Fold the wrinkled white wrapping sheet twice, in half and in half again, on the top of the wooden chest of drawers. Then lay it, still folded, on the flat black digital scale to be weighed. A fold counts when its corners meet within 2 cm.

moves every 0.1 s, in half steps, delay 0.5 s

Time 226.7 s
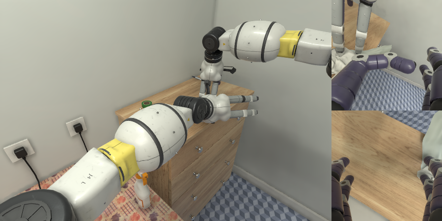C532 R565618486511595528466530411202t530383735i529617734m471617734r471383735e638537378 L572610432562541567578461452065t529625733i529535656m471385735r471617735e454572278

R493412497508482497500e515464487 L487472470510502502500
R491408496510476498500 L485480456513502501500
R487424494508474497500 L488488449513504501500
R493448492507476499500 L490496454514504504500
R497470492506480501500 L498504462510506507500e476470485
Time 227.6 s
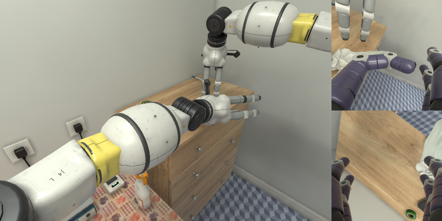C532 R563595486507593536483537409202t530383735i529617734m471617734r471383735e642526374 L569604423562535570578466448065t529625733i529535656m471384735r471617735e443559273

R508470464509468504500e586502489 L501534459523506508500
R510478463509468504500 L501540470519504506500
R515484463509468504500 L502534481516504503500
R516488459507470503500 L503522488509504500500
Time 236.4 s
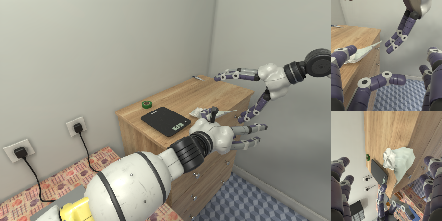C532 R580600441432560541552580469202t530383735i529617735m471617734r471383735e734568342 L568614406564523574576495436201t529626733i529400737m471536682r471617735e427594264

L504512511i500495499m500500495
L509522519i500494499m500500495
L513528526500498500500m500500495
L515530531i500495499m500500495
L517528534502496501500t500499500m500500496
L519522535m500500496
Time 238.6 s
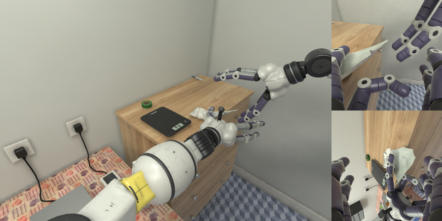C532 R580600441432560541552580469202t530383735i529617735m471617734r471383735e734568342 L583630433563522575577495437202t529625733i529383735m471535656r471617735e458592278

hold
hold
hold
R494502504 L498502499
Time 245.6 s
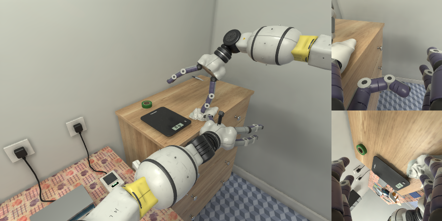C532 R530608467436576489574557464202t530383735i529618734m471616734r471383735e650542379 L583635433562522575578496437202t529625733i529383735m471535656r471617735e460596278

R498504499i500498501
R499494497503500503500
R497486497505500502500i500498501
R493482492510500498500i500499500
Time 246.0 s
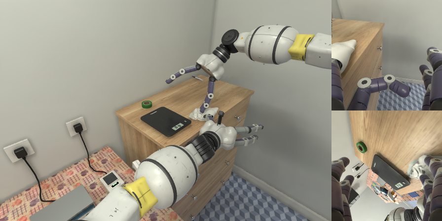C532 R529608467436576488575558467202t530383735i529618734m471616734r471383735e647541379 L583635433562522575578496437202t529625733i529383735m471535656r471617735e460596278

R483486488513500495500i500501500
R472492479516502494500i500501499
R466498473517502492500
R466498473518502490500
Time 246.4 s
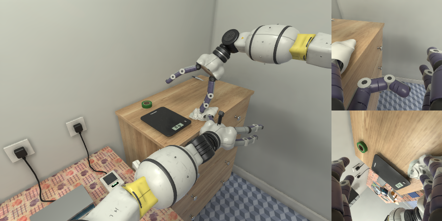C532 R529607467436576489574558468202t530383735i529616735m471616734r471383735e648540379 L583635434562522575578496437202t529625733i529383735m471535656r471617735e460596278

R466502473518500490500
R476514476517500492500
R486526483514500493500
R493528490508500497500
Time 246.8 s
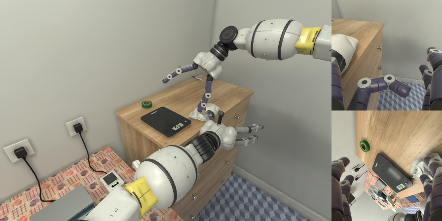C532 R524605464439579497576558473202t530383735i529616735m471616734r471383735e651534376 L583635434562522575578496437202t529625733i529383735m471535656r471617735e460596278

R497522497503500499500
R500512500
Ri500501500m500501500
hold
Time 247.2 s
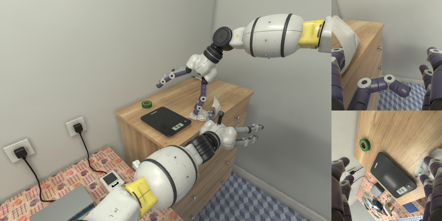C532 R518607459444583507580556480202t530383735i529616734m471616734r471383735e650525373 L583635433562522575577496437202t529625733i529383735m471535656r471617735e460596278

hold
hold
Rm500502500
hold
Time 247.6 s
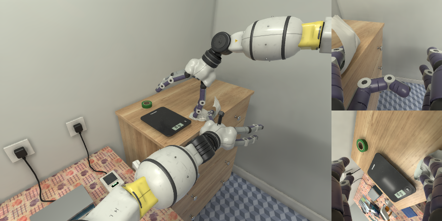C532 R518610458445583510581556481202t530383735i529616734m471616735r471383735e651524372 L583635433562522575578496437202t529625733i529383735m471535656r471617735e460596278

Rm500502499 L500494500
L500486500
L495480498499498497500
Ri500502500 L489480495497496497500
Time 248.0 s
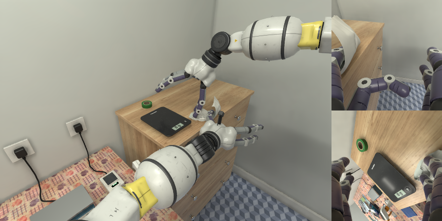C532 R517611458445583509581555481202t530383735i529616735m471616735r471383735e650524372 L583635433562522575578496437202t529625733i529383735m471535656r471617735e460596278

Rm500502499 L485494495496496498500
L486510496498496499500e488528492
L490518498
L496518500
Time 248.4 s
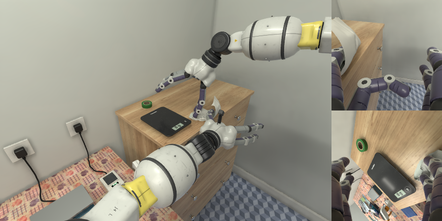C532 R518611458445583509581555481202t530383735i529616735m471616735r471383735e650524372 L583633433562522575578496437202t529625733i529383735m471535656r471617735e459595278

Ri500502499 L499510502
hold
Ri500502498
hold
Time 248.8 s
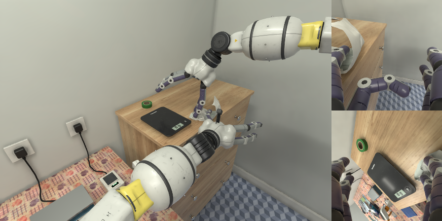C532 R518611458445583509581555481202t530383735i529616735m471617734r471383735e650524372 L580633432560524577580494440202t529625733i529383735m471535656r471617735e456598277

hold
hold
Rm500501500 L500504500
L500506500
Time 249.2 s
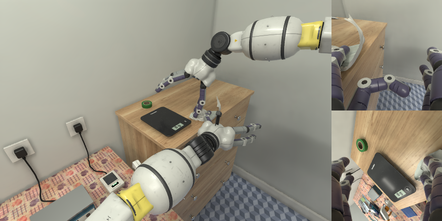C532 R517611458445583509581555481202t530383735i529617735m471617734r471383735e650524372 L579634432560523577580494440202t529625733i529384735m471535656r471617735e456601276

R500494500
R500484500
R500464500i500501500 Li500499499
R500450500i500499501m500499500 Li500498499
R500462500 L500504500
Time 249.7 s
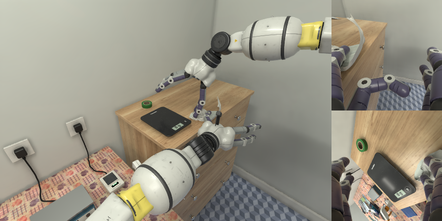C532 R518611458445583509581555481202t530383735i529617734m471617734r471383735e650524372 L579635432560523577580495440202t529625733i529384735m471535656r471617735e456602276

hold
Li500499500
Li500501500
hold
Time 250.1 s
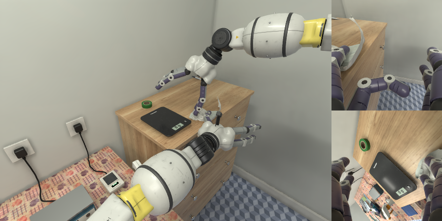C532 R518605458445583510581556481202t530383735i529618734m471618734r471383735e651523371 L579635432560523577580495440202t529625733i529384735m471535656r471617735e456602276

hold
hold
Li500499501
R503498499t500508500i500493500m500493500r500507500 Li500501501
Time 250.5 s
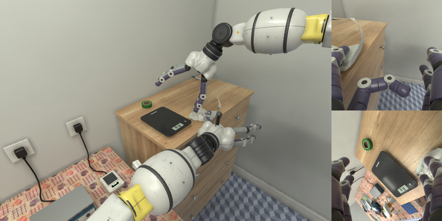C532 R518602458445583509581556481202t530383735i529617735m471616734r471383735e650521371 L579635432560523577580495440202t529625733i529383734m471535656r471617735e456602276

R515486500502502501500t500512500i500488500m500488500r500512500 Li500501502
R533474500t500511500i500489500m500488500r500511500 Li500501501
R555460499502504501500t500508500i500489500m500489500r500510500e554486487 Li500500499
R568456496502504501500t500506500i500489500m500489500r500511500 Li500497498
R576458493502504501500t500505500i500489500m500489500r500510500 Li500496497
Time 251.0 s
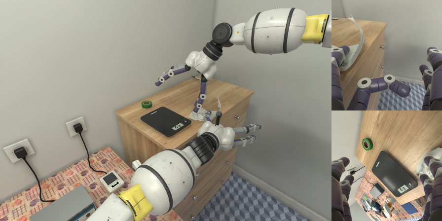C532 R518602458445583509581556481202t530383735i529617735m471616734r471383735e650521371 L579635432560523577580495440202t529625733i529383734m471535656r471617735e456602276

R578468487500504500500t500506500i500489500m500489500r500510500 Li500497498
R579480486500506500500t500507500i500489500m500489500r500510500 Li500500499
R580488484500508500500t500508500i500489500m500489500r500511500 Li500501501
R580492479499510502500t500508500i500489500m500489500r500510500 L500504500497498497500
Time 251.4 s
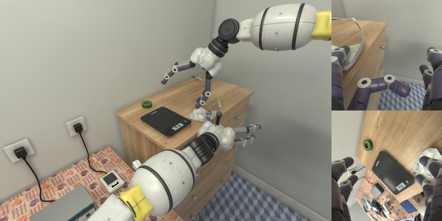C532 R524597458445583512580556481181t530396735i529603735m471602735r471396735e658518368 L579635432560523577580495440202t529625733i529384735m471535656r471617735e456602276

R581496476497508501500t500509500i500489500m500488500r500511500 Li500504503
R584504475499508502500t500509500i500489500m500488500r500511500 Li500501501
R585512473499506502500t500509500i500489500m500488500r500511500
R577518471499504502500t500509500i500488500m500488500r500511500e584538470
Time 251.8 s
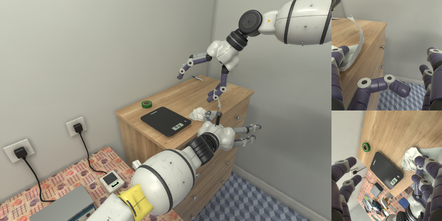C532 R542589455444581516578558478159t530404735i529589735m471588735r471409735e675515362 L579635432560523577579495439202t529625733i529383734m471535656r471617735e456602276

R572528473498504504500t500509500i500488500m500488500r500511500 Li500500499
R564550474498502504500t500510500i500488500m500488500r500511500
R553566476499500502500t500510500i500488500m500488500r500512500 Li500500499
R532578484499500502500t500511500i500488500m500488500r500512500
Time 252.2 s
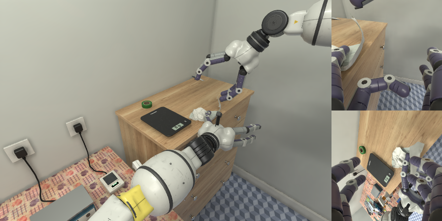C532 R560588450444580522575560473134t530415735i529575735m471574735r471423735e695516354 L579635432559522577580495440202t529625733i529384735m471535656r471617735e456603276

R511574494t500511500i500488500m500488500r500512500
R503564499t500512500i500488500m500490500r500513500 Li500500501
R497546503t500512500i500494500m500495500r500511500 Li500501501
R489530506t500512500i500495500m500496500r500506500 Li500502502
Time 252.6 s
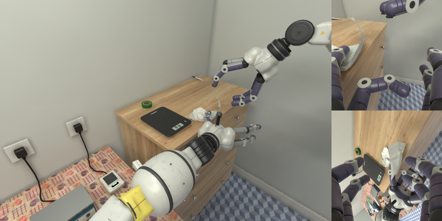C532 R575595444441577525572564471109t530427735i529561735m471560735r471436735e714526347 L579635432559522577580495440202t529625733i529383734m471535656r471617735e456603276

R481518509499500502500t500512500m500498500r500504500 Li500502502
R475512511501500503500t500503499i500492499m500492499r500507499
R477510512t500508497i500483496m500483496r500517496 Li500501501
R477506512503500503500t500512497i500476494m500476494r500523494 Li500500499
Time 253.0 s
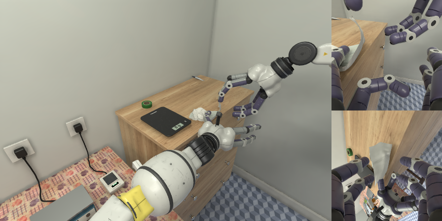C532 R580611442440576525571565471080t530441735i529547735m471546735r471450735e720535346 L579635432559522577580495440202t529625733i529384734m471535656r471617735e456603276

R476504513502500505500t500509498i500484496m500484496r500515496 Li500495497
R478504514502500505500t500498502i500514503m500514503r500487503 Li500495496
R474504513m500523505r500479505 Li500495496
R474504513i500523504r500478504
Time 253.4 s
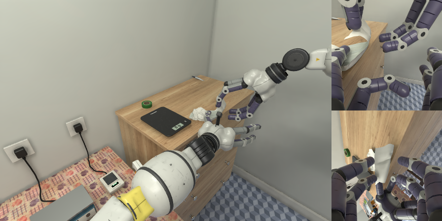C532 R576616443440576524570565471061t530455735i529542735m471542735r471458735e717534349 L579635432559522578580495440202t529625733i529384736m471535656r471617735e456604276

R474504513i500508501m500507501r500493501 Li500499499
R476504513501500498500t500499500i500502500 Li500501502
R477502512500500496500i500498500m500499500r500503500 Li500505504
R478504510495502491500
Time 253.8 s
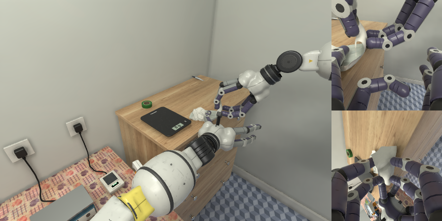C532 R571617446438574525569567472035t530463732i529524731m471524731r471474731e713533352 L580635432559522577580495440202t529625733i529382734m471535656r471617735e456604276

R481506509494502489500 Li500506504
R489504506 Li500507503
R495504502501500498500m500499500 Li500508503
L504504500i500505501
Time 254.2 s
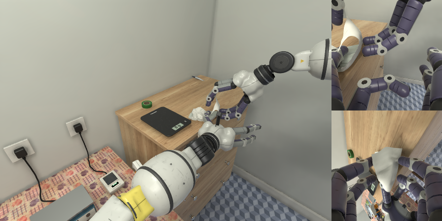C532 R565618449438574525569567472060t530458735i529544735m471543735r471455735e707531355 L579635432559522577580495440202t529625733i529381732m471535656r471617735e456604276

R500502500i500499500 Li500502500
Li500499498
Ri500499500 Li500498498
Li500498498
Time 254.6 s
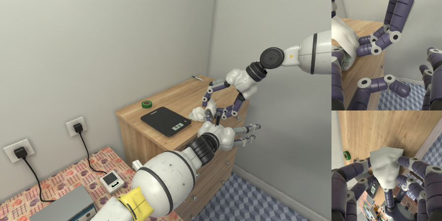C532 R562618451443579523573561470060t530458734i529543734m471543735r471458735e698526358 L579635433559522578580495441202t529625733i529382735m471535656r471617735e456605275

Li500500499
Li500501501
Li500504503
R501496503500498500500 Li500505504
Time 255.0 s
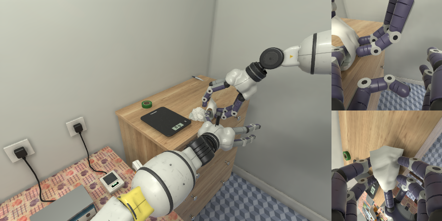C532 R562618451443579523573561470059t530458734i529543734m471542735r471458735e698525358 L579635433559522578580495440202t529625733i529383735m471535656r471617735e456604276

R503490503 Li500506504
R503484503501498503500 Li500506503
R503482503501496503500
R502484505 Li500502500
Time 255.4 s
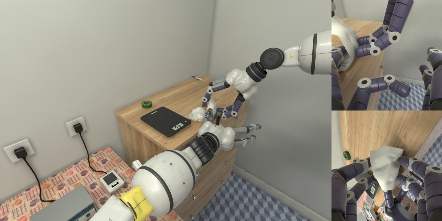C532 R562618451443579523573562470059t530458734i529542734m471542735r471458735e698526358 L579635433559522577580495440202t529625733i529381733m471535656r471617735e456603276

R498486510500494500500 Li500497497
R493488510500494500500 Li500495496
R492494512499494497500 Li500495496
R488498512498494495500 Li500495497
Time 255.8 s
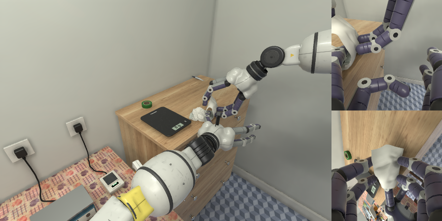C532 R562616451442578523573562471059t530458734i529542734m471542735r471458735e699526358 L579635433559522578580495440202t529625733i529384736m471535656r471617735e456604276

R482500511498494495500 Li500496499
R480500511499496493500 Li500503503
R481504507498496490500 Li500505504
R486502507499498493500
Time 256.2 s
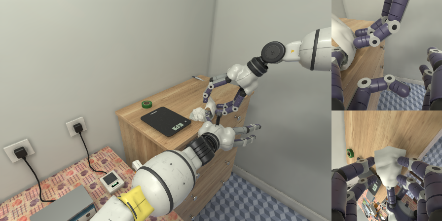C532 R562613453441578521574563474059t530458734i529542734m471542735r471458735e699527358 L580635433559522577580495440202t529625733i529384734m471535656r471617735e456604276

R492502503 Li500508504
Li500509503
Li500509503
R500500500500500500500 L503504499i500504501
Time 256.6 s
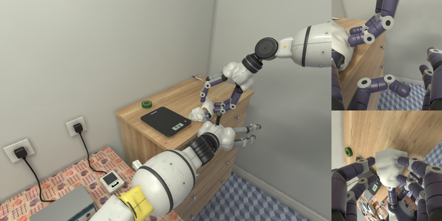C532 R559613455444581517577559477059t530458734i529542734m471542735r471458735e691526362 L579635432559522577580495440202t529625733i529379732m471535656r471617735e456603276

Li500500499
Li500496497
Li500494496
Li500492496
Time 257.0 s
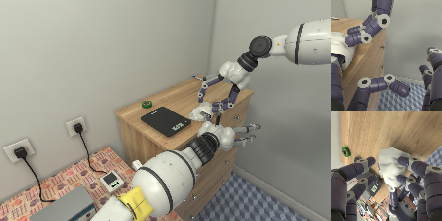C532 R557613455446583515580556477059t530458734i529542734m471542735r471458735e687524363 L579635433559522578580495440202t529625733i529384736m471535656r471617735e456604276

Li500492497
Li500497500
R499502502 Li500504503
Rm500501500
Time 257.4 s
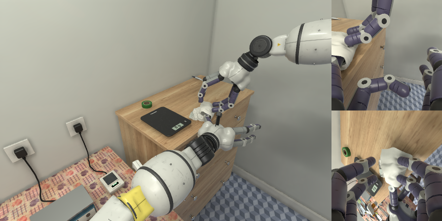C532 R557613455446583515580556477059t530458734i529542734m471542735r471458735e687524363 L579635433559522577580495440202t529625733i529385735m471535656r471617735e456604276

Li500507504
Li500508504
Li500508503
hold
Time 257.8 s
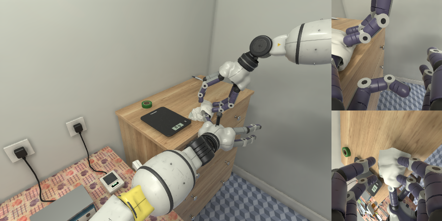C532 R557613455446583515580556477059t530458734i529542734m471542735r471458735e687524363 L580635432560522577580495440202t529625733i529379732m471535656r471617735e456603276

Li500502500
Li500497498
Li500495496
R500500500498498499500 Li500494496
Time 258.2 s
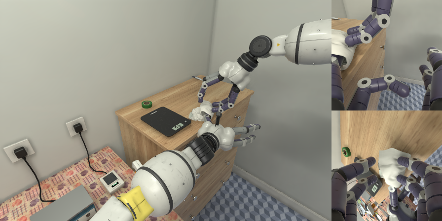C532 R557613455446583515580556477059t530458734i529542734m471543735r471458735e687524363 L579635433559522578580495440202t529625733i529383735m471535656r471617735e456604276

R500502500496494500500 Li500494497
R499504502494492499500m500499500
R500504504493490501500 Li500500501
R497502503493490501500 Li500505504
